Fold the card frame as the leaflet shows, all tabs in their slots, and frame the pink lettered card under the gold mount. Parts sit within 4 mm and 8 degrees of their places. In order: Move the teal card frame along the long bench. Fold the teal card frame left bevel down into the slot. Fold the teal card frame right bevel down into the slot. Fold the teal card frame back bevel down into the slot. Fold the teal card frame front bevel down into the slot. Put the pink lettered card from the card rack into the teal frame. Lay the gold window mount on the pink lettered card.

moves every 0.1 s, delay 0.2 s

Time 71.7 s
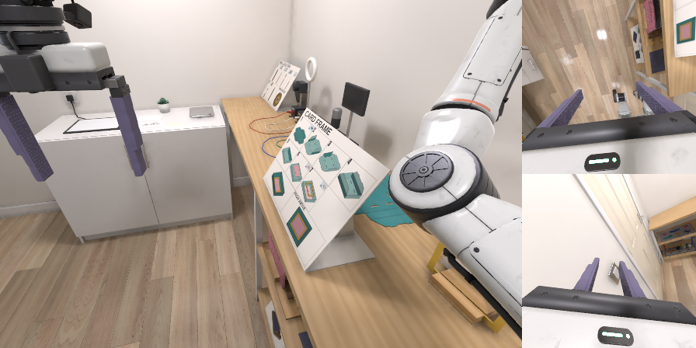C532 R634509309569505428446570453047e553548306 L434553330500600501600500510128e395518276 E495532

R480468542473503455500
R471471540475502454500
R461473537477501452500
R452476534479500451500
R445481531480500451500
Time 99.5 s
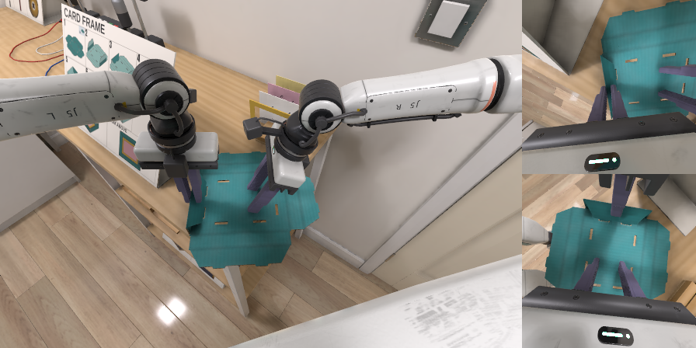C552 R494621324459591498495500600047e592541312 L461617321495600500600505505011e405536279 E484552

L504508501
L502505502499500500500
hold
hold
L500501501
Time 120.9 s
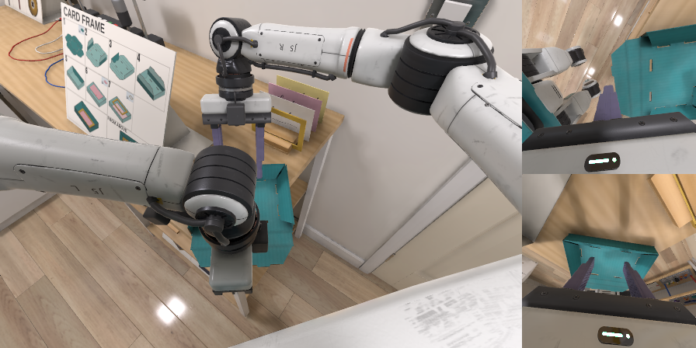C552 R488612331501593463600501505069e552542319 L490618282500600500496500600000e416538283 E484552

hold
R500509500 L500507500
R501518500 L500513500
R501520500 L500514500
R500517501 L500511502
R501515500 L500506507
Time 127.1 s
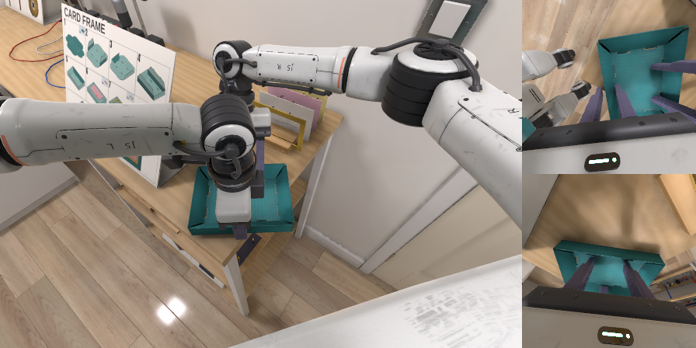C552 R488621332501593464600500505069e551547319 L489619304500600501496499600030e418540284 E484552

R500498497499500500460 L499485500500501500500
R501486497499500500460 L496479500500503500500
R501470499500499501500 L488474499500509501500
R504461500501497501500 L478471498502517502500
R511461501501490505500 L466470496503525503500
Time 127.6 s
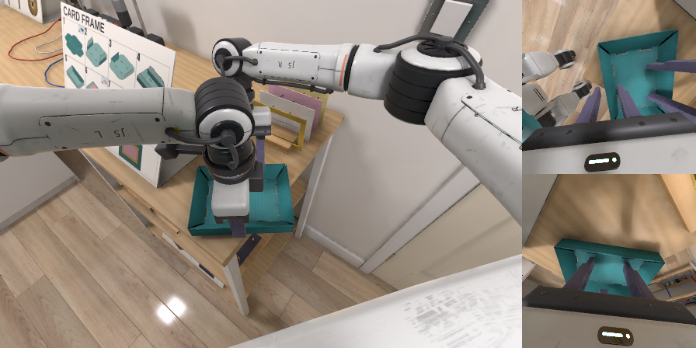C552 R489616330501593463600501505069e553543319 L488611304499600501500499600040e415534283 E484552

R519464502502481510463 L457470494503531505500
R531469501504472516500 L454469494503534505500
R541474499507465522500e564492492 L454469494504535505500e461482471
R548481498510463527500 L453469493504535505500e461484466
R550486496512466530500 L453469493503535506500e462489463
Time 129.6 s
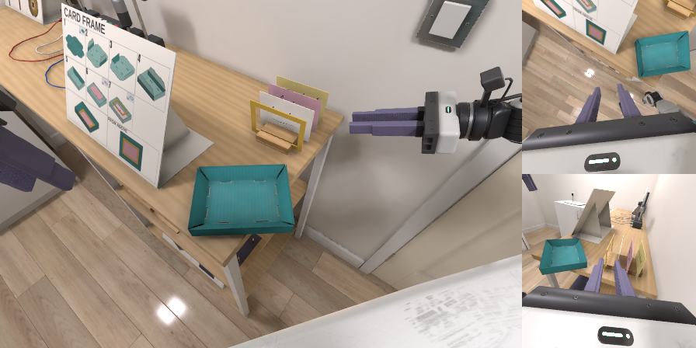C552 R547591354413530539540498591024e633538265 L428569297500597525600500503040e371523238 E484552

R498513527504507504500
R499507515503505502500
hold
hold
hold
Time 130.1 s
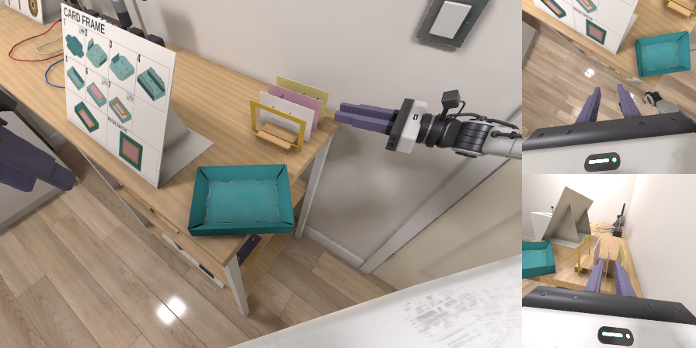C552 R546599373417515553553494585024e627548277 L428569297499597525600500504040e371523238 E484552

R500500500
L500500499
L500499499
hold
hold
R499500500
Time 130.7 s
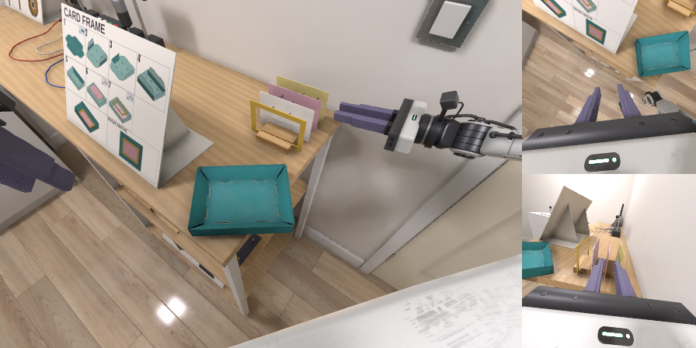C552 R546598373417515554553494584024e627548277 L428569297499597525600500504040e371523237 E484552

R495501502
R490502505
R484504509e493504512
R480505512
R481504512 L500500500
R485503510
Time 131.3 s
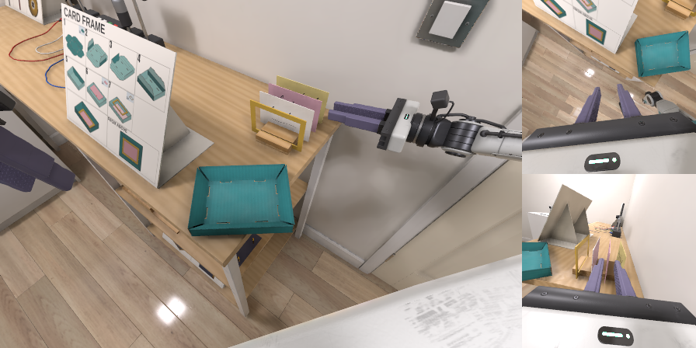C552 R542599375417515553553494584024e625549280 L428569297499597525600500504040e371522238 E484552

R490501507
R495501504
R498500502
hold
hold
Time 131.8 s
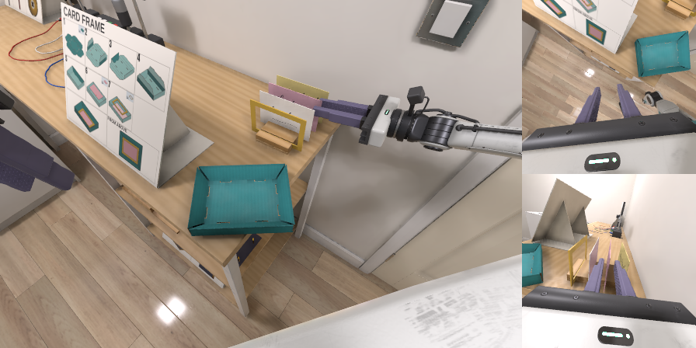C552 R534600380417515554553494584024e621552285 L428568297499597525600500504040e371522238 E484552

R500500500500500500476
hold
hold
hold
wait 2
R500501500
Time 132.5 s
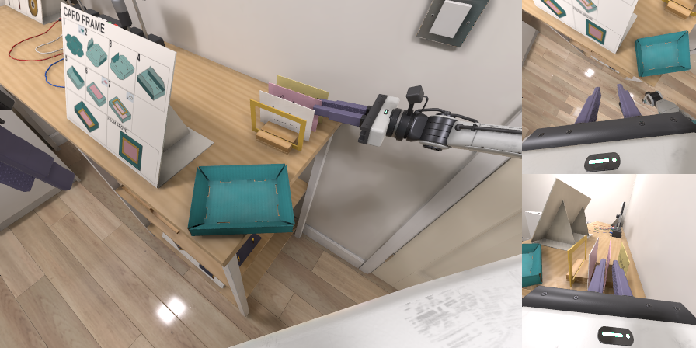C552 R534600380417515554553494584006e621552285 L428568297499597525600500504040e371522238 E484552

hold
hold
hold
hold
R500496500
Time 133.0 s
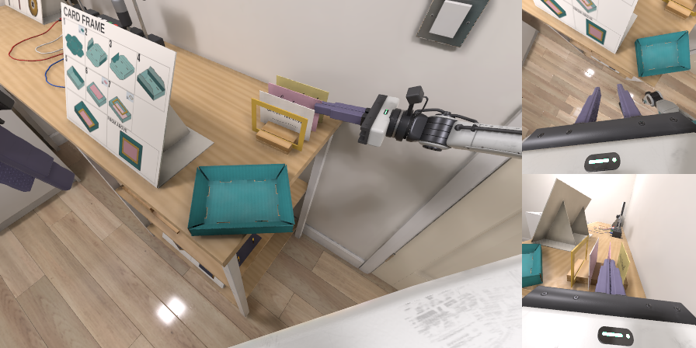C552 R534600380417515554553494584001e621552285 L428568297499597525600500504040e371522238 E484552

R499491500
R498480501
R497470501
R495459501
R492451501
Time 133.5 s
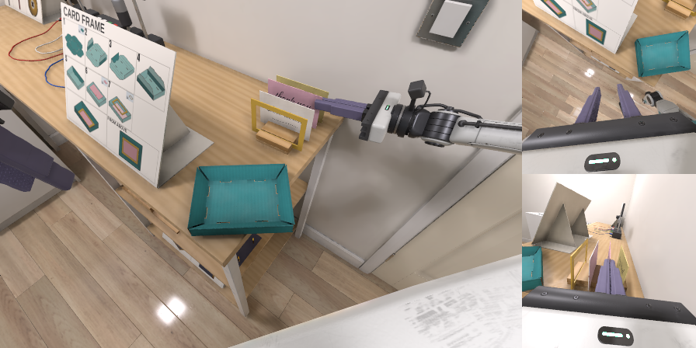C552 R534594380417515554553494584001e623549284 L428568297499597525600500504040e371522237 E484552

R489450499497499500500
R487455495492499501500
R485467487485498502500
R483481479479498502500e500476500 Le500500500
R482488474474498502500
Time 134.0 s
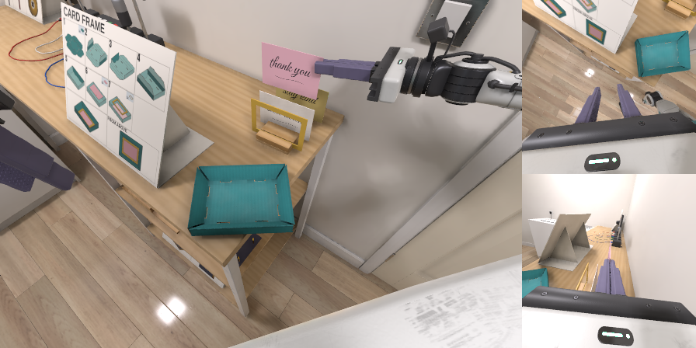C552 R529571379417518552553499585001e625540282 L428568297499597525600500504040e371522238 E484552

R481490469469497503500
R481495466466497503500
R481501465466497503500
R482510465468497503500e494496508
R484521468471497502500e494504510
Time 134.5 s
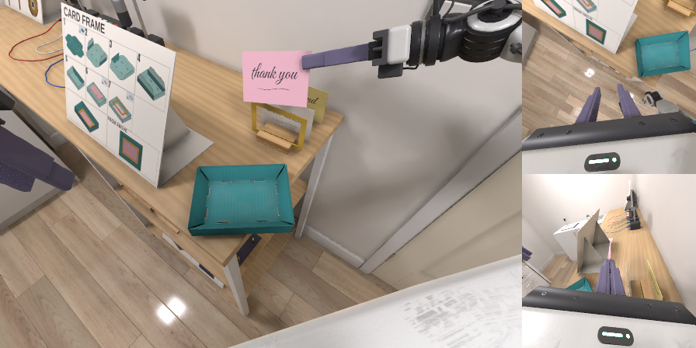C552 R519565364413537533548544576001e624529283 L428569297499597525600500504040e371522238 E484552

R486530471474497502500
R487534474476498502500
R487535475476498502500
R486534474477497502500
R486534475477498502500
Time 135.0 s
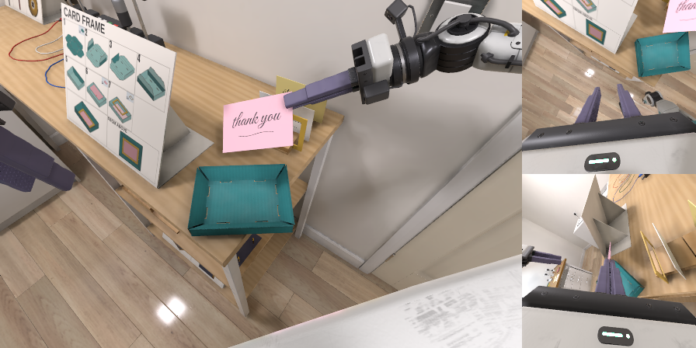C552 R510577346410544507542579544001e620529288 L428569297499597525600500504040e371522238 E484552

R486532477478498502500
R488528480482498501500
R492520485487499501500e490506510
R496512491492499501500
R498505496497499500500
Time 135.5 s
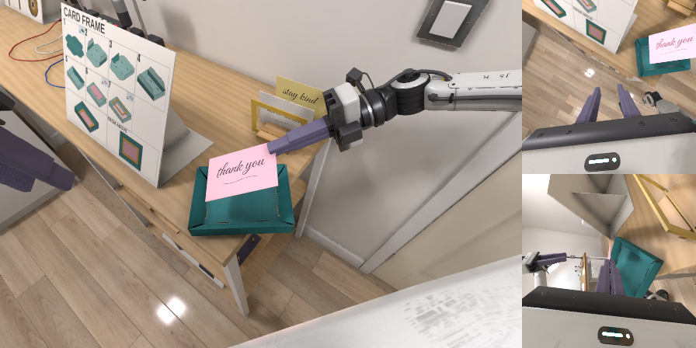C552 R502595332409539485538592509001e613536297 L428569297499597525600500504040e371522237 E484552

R500501500499500499500
R500500500
hold
R500502500
R500505500
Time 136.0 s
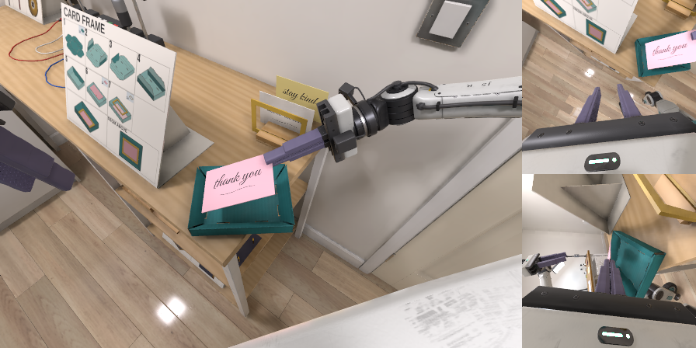C552 R501598330409537481538593502001e611536299 L428569297499597525600500504040e371522238 E484552

R500510501501500500500
R500516501
R500518501
R501516500
R501512499501501500500
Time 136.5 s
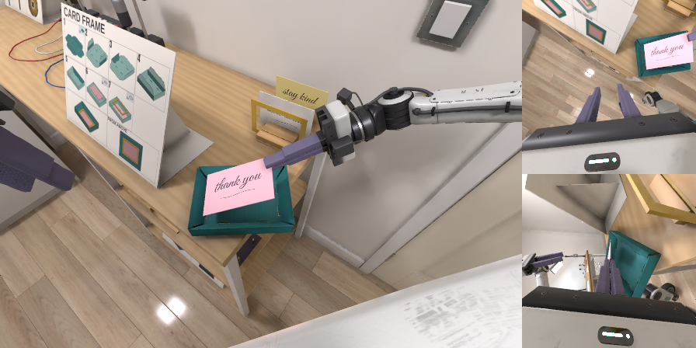C552 R501602330409537481538593503001e610538300 L428569297499597525600500504040e371522238 E484552

R501507500
R500503500500500500515
R500502500
hold
hold
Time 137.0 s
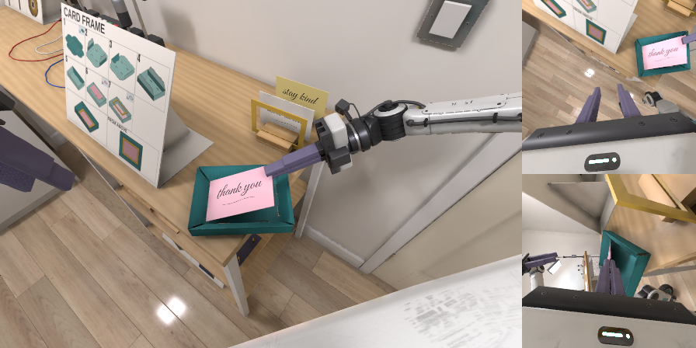C552 R501608330409538482538593503001e609541300 L428569297499597525600500504040e371522238 E484552

hold
hold
R500501500500500498500
R502505500499500491500
R504509499499500486500
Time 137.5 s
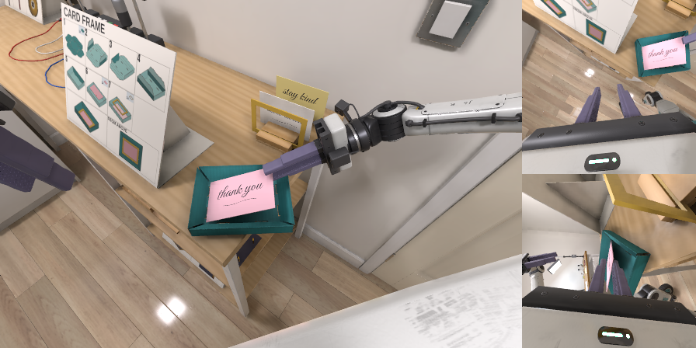C552 R502608330409538482538592503016e609541301 L428569297499597525600500504040e371522237 E484552

R505511499500500486500e497488503
R505511500501500488500e497492502
R505508501501500491500e497493502
R505503500500500495500e501496499
R507499500500500498500e505500496
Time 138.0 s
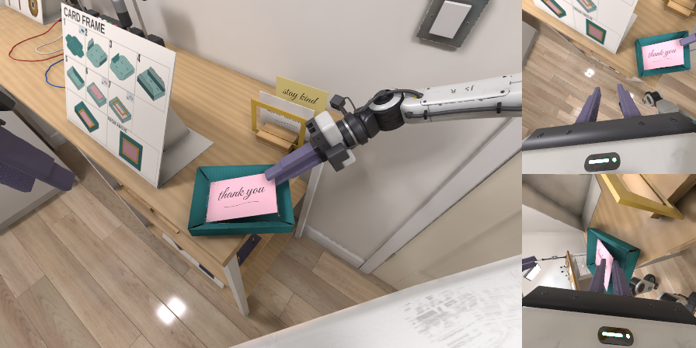C552 R504613330421558482558581503016e607534302 L428568297499597525600500504040e371522238 E484552

R508497500e505502496
R507494500e506502495
R509489500500500501500e509502492
R513481500500500505500
R514478500500500507500
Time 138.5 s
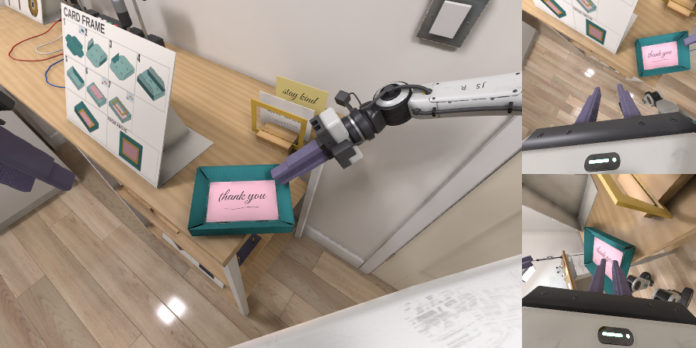C552 R508612330421559482560580503016e610535300 L428569297499597525600500504040e371522237 E484552

R508487500
hold
hold
hold
R503499503505500500509
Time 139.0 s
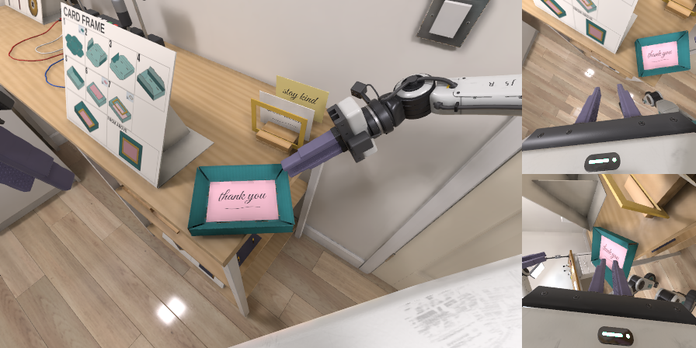C552 R512605330418554482555584503016e615535295 L428569297500597525600500504040e371522237 E484552

R507497507512500500500
R511494511521500501500
R514491515529499501500
R516489518535500500500
R517489520538500500500
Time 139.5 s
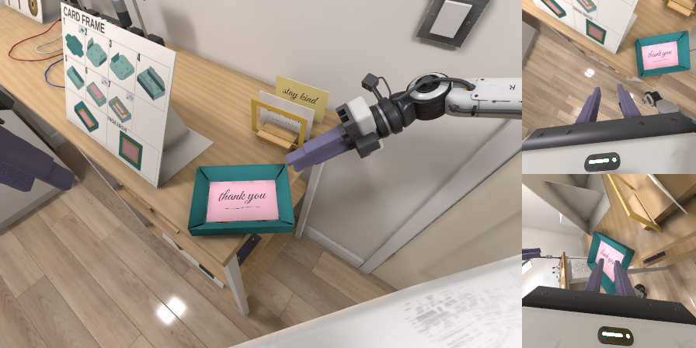C552 R516603334417556496554581523025e619535290 L428569297500597525600500504040e371522237 E484552

R517491519537500501500
R516494517534500501500
R513497513528500501500
R510499509521500501500
R508500508517500500500
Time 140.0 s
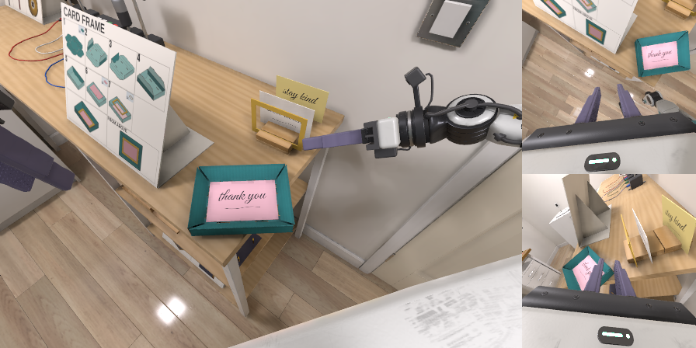C552 R525599344417546532553549569025e629539274 L428568297500597525600500504040e371522238 E484552

R508500507516500500500
R508500507516500500500
R508500508517500500500
R508500508517499500500
R508500508517499500500
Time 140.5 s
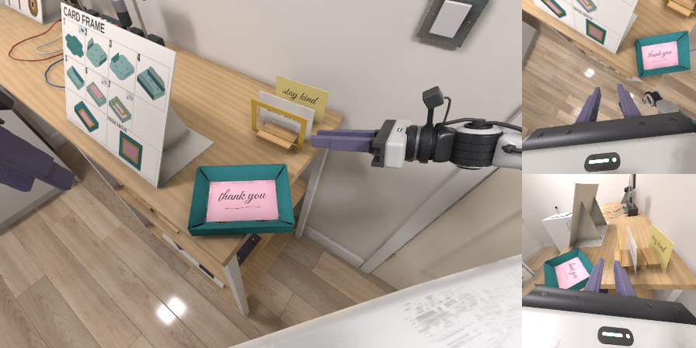C552 R529599349417533545553524581025e631541270 L428568297500597525600500504040e371522238 E484552

R508499508517500500500
R507499506515501501500
R506499506514501501500
R503500504509500500500
R501500501
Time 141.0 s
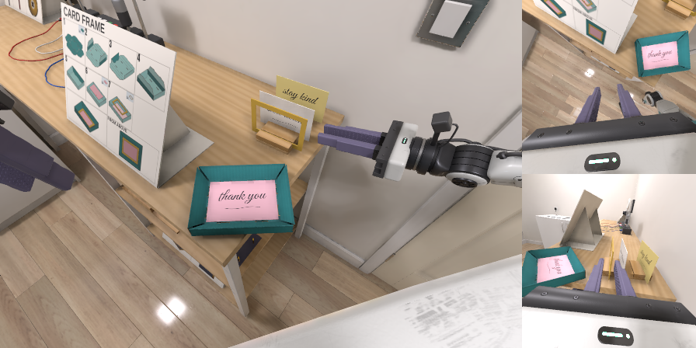C552 R534598353417516553554498584025e630543271 L428568297499597525600500504040e371522238 E484552

hold
hold
R496501503
R491502508498500501500
R485503512497500502500
R482503514e491513515
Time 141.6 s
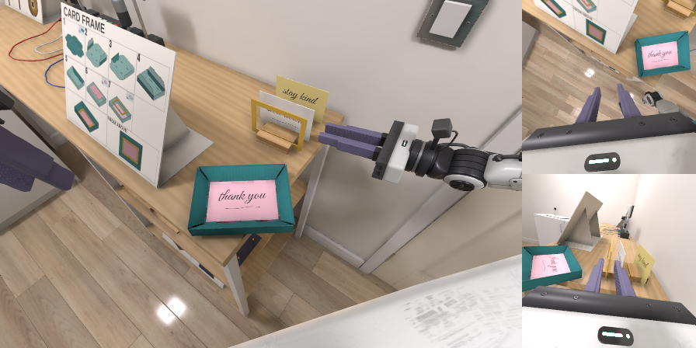C552 R533599354417515553553495585025e630543272 L428568297499597525600500504040e371522238 E484552

R482504513499500501500e492513513
R486504511e492508513
R491501508e495504508
R495501504
hold
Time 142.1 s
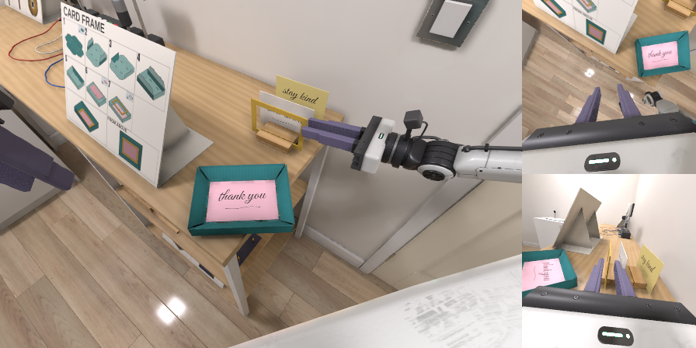C552 R525600361416515552553499585025e625548280 L428568297499597525600500504040e371522238 E484552

hold
R500500500
R500500500500500500475
hold
hold
hold
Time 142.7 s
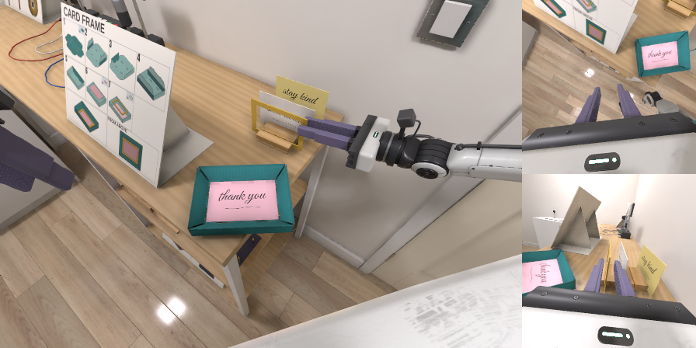C552 R523601362416515553553499585025e625549281 L428569297499597525600500504040e371522238 E484552

hold
hold
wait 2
R500496500
R500490500
R499479501
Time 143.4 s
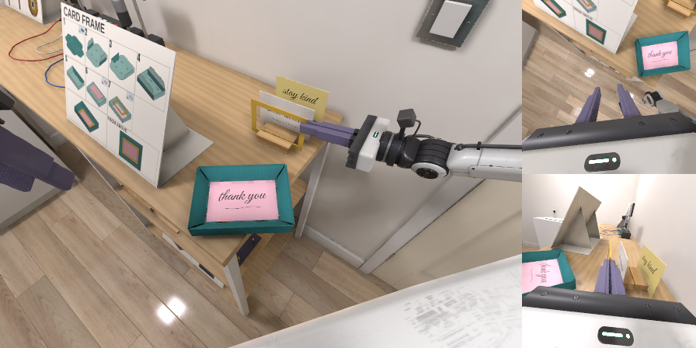C552 R523600362416515553553499585002e625549280 L428569297499597525600500504040e371522237 E484552

R497469502500500500500
R495459502
R492454501499500500500
R491461499496499500500
R492471495494499501500
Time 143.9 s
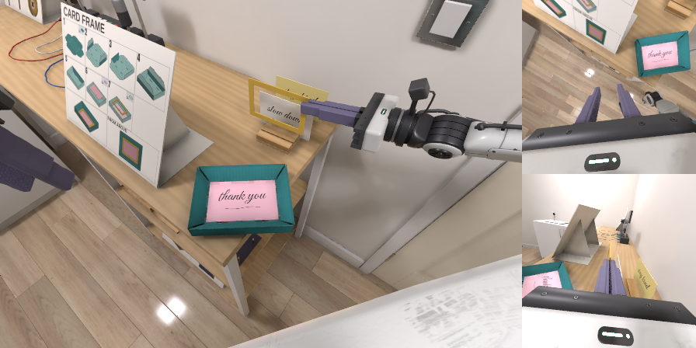C552 R522584363417515553553499585002e627545278 L428569297499597525600500504040e371522238 E484552

R493477493492499501500
R493486488489498501500
R493494484486498502500
R492498482484498502500
R493499481484498501500
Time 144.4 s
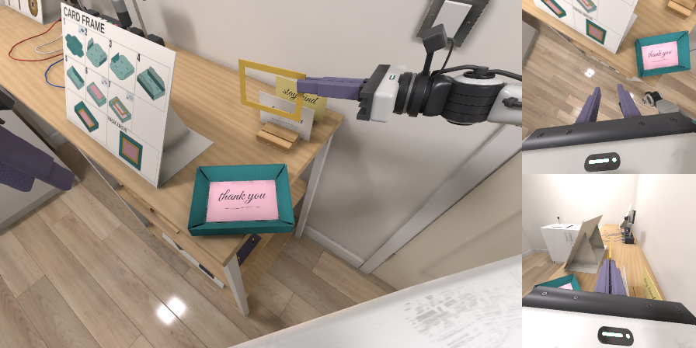C552 R517572358415522548551513585002e628537276 L428569297499597525600500504040e371522238 E484552

R491501476480498501500e499485499
R488504468474498501500
R487507466469497502500
R487514468465496502500e493494512
R487523474464496503500e490501519
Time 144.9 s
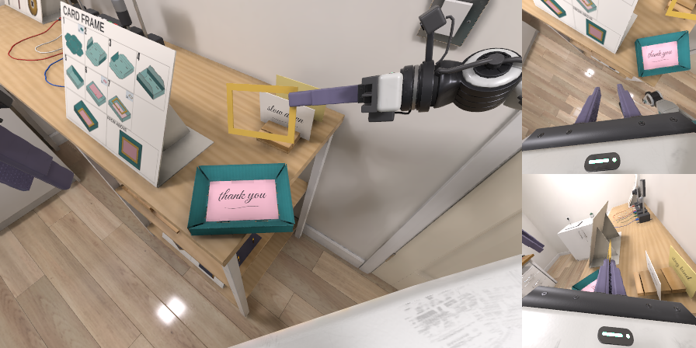C552 R512572344413536533547547575002e628529275 L428568297499597525600500504040e371522238 E484552

R487531482464496503500e485504527
R488535489466496503500e480509532
R489536492467496502500e479517532
R490534494468497502500
R493527495476498501500
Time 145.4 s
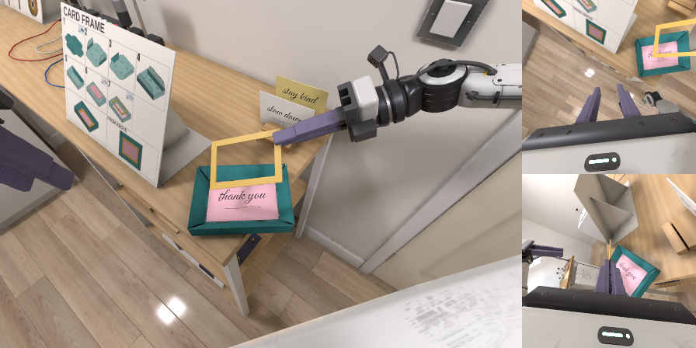C552 R505588332409542498540586531002e621530287 L428568297499597525600500504040e371522238 E484552

R496517497485499501500
R498508498493500500500
hold
hold
R500500500500500500500
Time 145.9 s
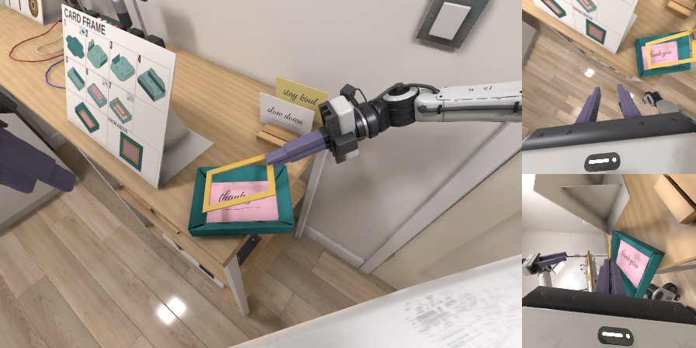C552 R502598330409537482537593502002e612538298 L428569297499597525600500504040e371523237 E484552

R500501500
R500505500
R500509500
R500513500500500499500
R500516499
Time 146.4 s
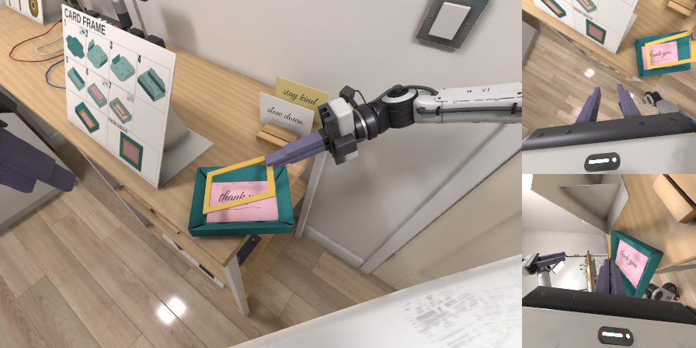C552 R502600330409537481537593502002e612538298 L428569297499597525600500504040e371523237 E484552

R499516499
R499513500
R500508500
R500505500500500500514
hold
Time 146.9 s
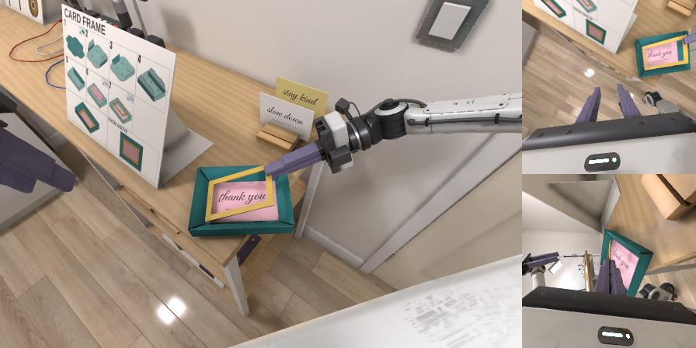C552 R502607330409538481538592502002e610542300 L428569297499597525600500504040e371523237 E484552

hold
hold
hold
hold
R501501500500500499500
